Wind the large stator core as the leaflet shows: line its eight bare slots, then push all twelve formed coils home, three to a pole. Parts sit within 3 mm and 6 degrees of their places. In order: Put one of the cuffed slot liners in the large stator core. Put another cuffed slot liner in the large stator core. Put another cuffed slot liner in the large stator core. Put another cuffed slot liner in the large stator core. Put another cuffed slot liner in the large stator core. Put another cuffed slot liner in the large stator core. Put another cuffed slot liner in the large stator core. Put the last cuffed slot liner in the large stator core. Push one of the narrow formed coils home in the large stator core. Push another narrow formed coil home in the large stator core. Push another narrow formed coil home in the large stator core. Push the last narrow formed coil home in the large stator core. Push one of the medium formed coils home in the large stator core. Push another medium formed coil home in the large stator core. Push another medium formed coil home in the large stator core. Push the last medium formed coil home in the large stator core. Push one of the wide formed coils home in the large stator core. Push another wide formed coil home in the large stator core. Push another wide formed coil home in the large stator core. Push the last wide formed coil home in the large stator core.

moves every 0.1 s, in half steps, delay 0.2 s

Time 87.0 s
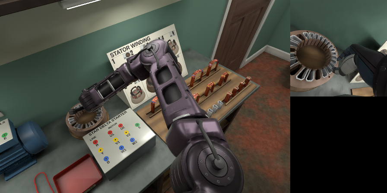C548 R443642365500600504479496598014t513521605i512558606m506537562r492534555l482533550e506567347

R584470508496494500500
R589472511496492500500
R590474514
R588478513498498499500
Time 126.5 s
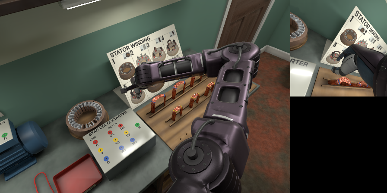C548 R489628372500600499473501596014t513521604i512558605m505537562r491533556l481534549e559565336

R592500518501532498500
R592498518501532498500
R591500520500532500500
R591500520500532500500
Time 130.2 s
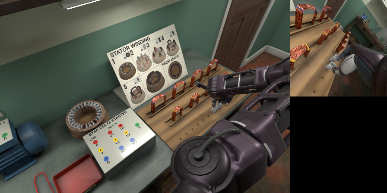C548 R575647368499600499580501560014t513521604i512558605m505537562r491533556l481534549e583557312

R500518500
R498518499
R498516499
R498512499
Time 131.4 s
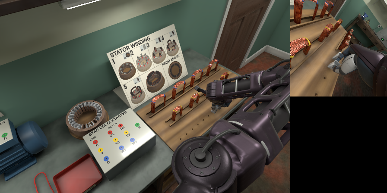C548 R576653368499600499580501560007t513525604i513553606m505537562r491533556l482533550e582562314

Rt500504500i501494500
Rt500501500i501497499
Rt501505498i501494497m500500499r500501499l500500499
Rm500500497r500500498l500500498
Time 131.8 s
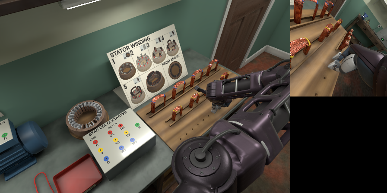C548 R576653368499600499580501560003t513527605i513549606m505537562r491533556l482533550e582561314

Rt501507498i501494498r500500497
Ri501494499m500500497l500500498
Rm500500497r500500498
Rr500501498l500501498
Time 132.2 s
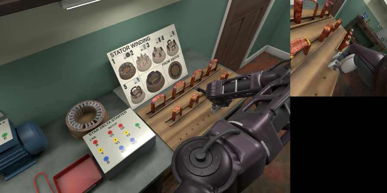C548 R576653368499600499580501560002t513528604i514548605m505537560r492533553l482533548e582561314

R497496498
R497480498
R496460500500498500500
R488442504500494500500
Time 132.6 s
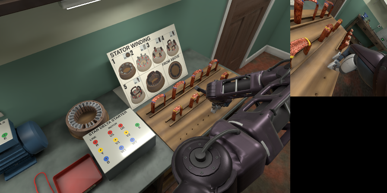C548 R576653368499600499580501560002t513528604i514548606m505537557r492534551l482534546e582561314

R476434509500486500500
R461434514500476500500
R450440517500470500500
R446442519502466501500
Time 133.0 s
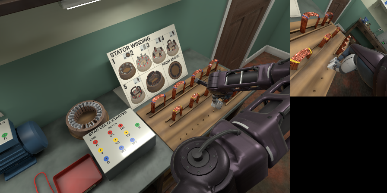C548 R573640370499600499575501566002t513528604i514548606m505537557r492534551l482534546e584556310

R445446518502466501500
R438458514500466500500
R428474511500466500500
R420488508500464500500
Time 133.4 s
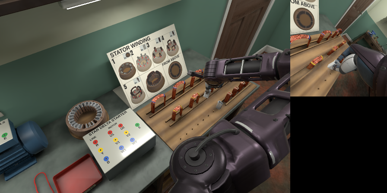C548 R562629374499600499557501582002t513528604i514548606m505537557r492534551l482534546e583550308

R417496506502464501500
R415500505502466501500
R417500506500466500500e486518531
R417500502500466500500
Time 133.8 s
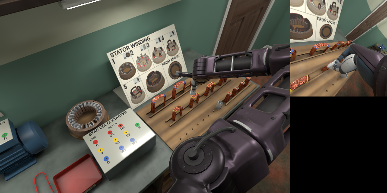C548 R546626376500600500534501594002t513528604i514548606m505537557r492534551l482534546e581549312

R416500501500466500500
R418498500500466500500
R417498502500466500500
R420498501500466500500
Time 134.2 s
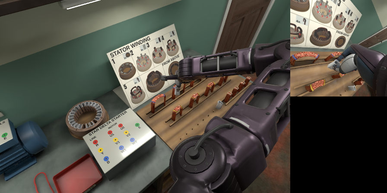C548 R531626377500600499513501599002t513528604i514548606m505537557r492534551l482534546e577552318

R425500501499466502500
R430500493501464503500
R437500485502466501500
R440498480500466500500
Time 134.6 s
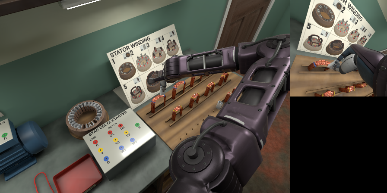C548 R513626378500600499484501599002t513528604i514548606m505537557r492534551l482534546e572555325

R438500479500466500500
R437500481500466500500
R435498480500466500500
R435498480499466502500
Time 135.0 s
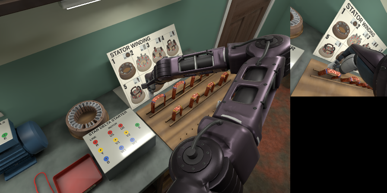C548 R500626374501600499460501592002t513528604i514548606m505537557r492534551l482534546e568557329

R438500479500464500500
R438500479500464500500
R436498478500466500500
R435498480500466500500
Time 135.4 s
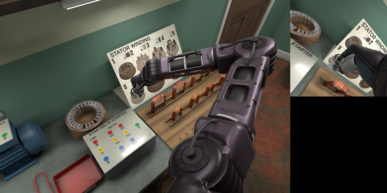C548 R488626371501600499440501580002t513528604i514548606m505537557r492534551l482534546e563560333

R435500480502466501500
R435500480501466503500
R437500481499466502500
R436498478500466500500
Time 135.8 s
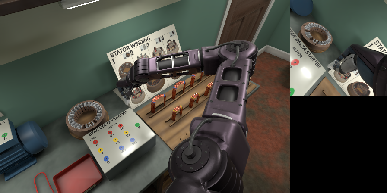C548 R473626367501600500420501560002t513528604i514548606m505537557r492534551l482534546e556565338

R436498475500466500500
R435500472500466500500
R436502471500466500500
R434502470502466501500t502506499r500501499
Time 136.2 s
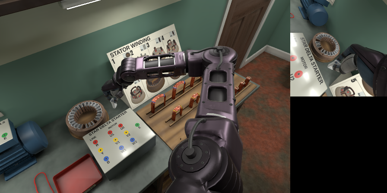C548 R459626362501600499408501538002t513528604i514548606m505537557r492534551l482534546e547571342

R436502471500466500500
R439500470499466502500
R440498471499466502500
R443502475495470501500e440516506
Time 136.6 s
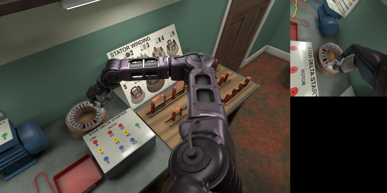C548 R446627357501600499401501514002t514528605i514548606m505537557r492535550l482534546e535578345

R447508480486476501500
R453516486477484500500
R458524489472488500500
R467530489474492501500
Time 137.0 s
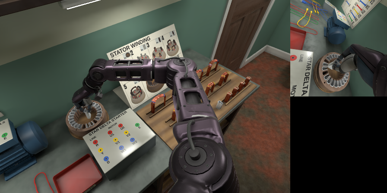C548 R434628352501600492400500494002t514528605i514548606m505537557r492535550l482534546e523582347

R475532492478494501500
R485534493487496502500
R494532494496498500500
R500520496
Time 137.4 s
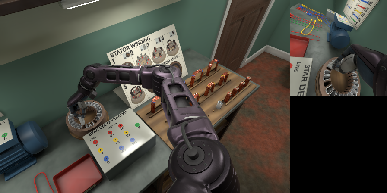C548 R427635350502597475401499487002t514528605i514548606m505537557r492535550l482534546e512588345

R501506498
Rt500506498
hold
hold
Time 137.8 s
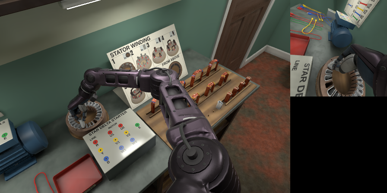C548 R426639350502596474401499487002t514528605i514548606m505537557r492535550l482534546e510590345

hold
hold
R504498498
R505498496
hold
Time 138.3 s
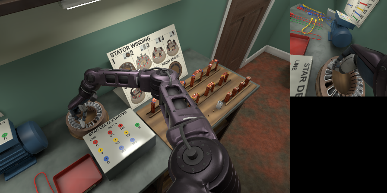C548 R426639350502596474401499487002t514528604i514548606m505537557r492535550l482534546e510590345

hold
R499498497
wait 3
Rt499506499
hold
hold
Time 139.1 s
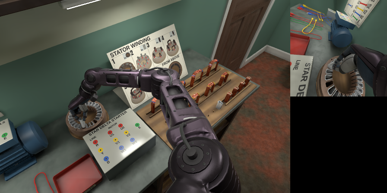C548 R427638350502596474401499487002t514528604i514548606m505537557r492535550l482534546e511590345

hold
hold
R497498498500498504500
R493498500500494507500
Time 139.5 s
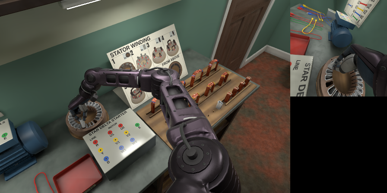C548 R427638350502596474401499487002t513528605i514548606m505537557r492535550l482534546e511590345

R494500499
R499502497501498503500
R501502498
R501502498
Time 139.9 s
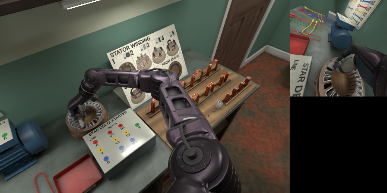C548 R426638350500597474401496484002t513528605i514548606m505537557r492535550l482534546e510591344

R499502497
R499502497
R499502497
hold
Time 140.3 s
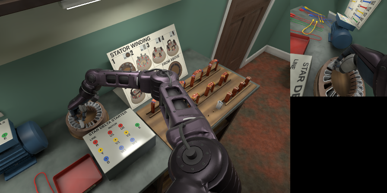C548 R426639350499597474401495484002t513528605i514548606m505537557r492535550l482534546e510591344

R499502497
R501502498
hold
R503500499504500500500t502506498
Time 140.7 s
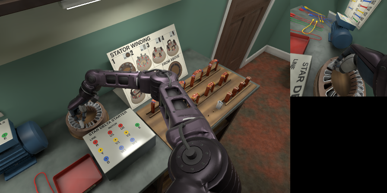C548 R425640350499597474401495484002t513528605i514548606m505537557r492535550l482534546e510592344

R502500497509500501500
R501500494513500501500
R500502493515500502500
R501502491513500501500
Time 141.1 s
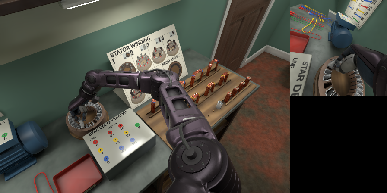C548 R426640350499597477401495484002t514528605i514548606m505537557r492535550l482534546e511591344

R501502491512500500500
R500504493511500502500
R500506493512500503500t499506498
R500498500498500499500
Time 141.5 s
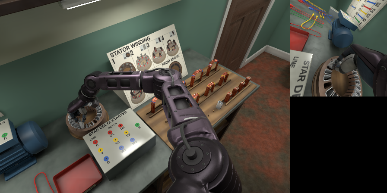C548 R426640349498599486401496484001t514528604i514548606m505537557r492535550l482534546e513590345

R499496502494500499500
hold
hold
hold
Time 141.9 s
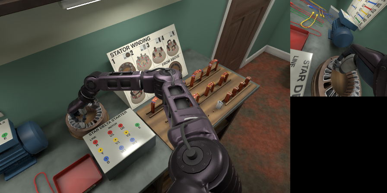C548 R426640349498599488401496484001t514528604i514548606m505537557r492535550l482534546e513590345

hold
R501498498502500501500
hold
hold
